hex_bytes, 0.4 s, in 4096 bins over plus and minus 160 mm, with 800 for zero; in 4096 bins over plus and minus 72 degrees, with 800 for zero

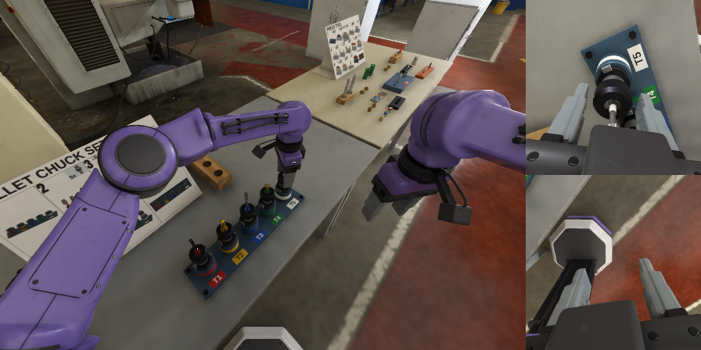R 247 367 228, 0 100 1, 98 0 19, 59. L 69 493 430, 0 100 0, 21 0 -98, 57. Base. Head 0 49. Camera 1470, 0 75 66, 100 0 0

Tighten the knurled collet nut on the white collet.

8008008008008008005EB800800800800800800793800800800800800
